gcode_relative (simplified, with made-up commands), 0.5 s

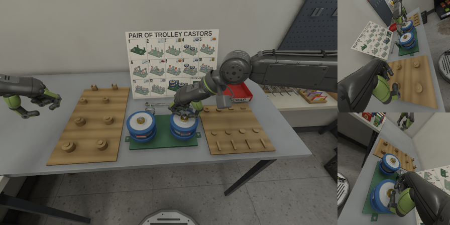R 420 -53 111, 0 0 -100, 25 97 0, 10, tips 18 29 106, 17 65 107, 6 43 74, -10 40 66, -22 39 60. L 388 369 167, 1 0 -100, -56 83 -1, 13, tips 18 -27 106, 17 -67 107, 6 -44 75, -10 -40 66, -22 -39 59. Base. Head 0 48. Camera 100 1 489, 67 0 -74, 0 -100 0

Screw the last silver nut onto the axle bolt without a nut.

T1 G91 G1 X-3.9 Y2.4 Z-1.4 A0.3 B0.1 C55.9 S10.1
T2 G91 G1 X0.1 Y0.4 Z-0.2 A0.0 B0.0 C0.0 S13.2
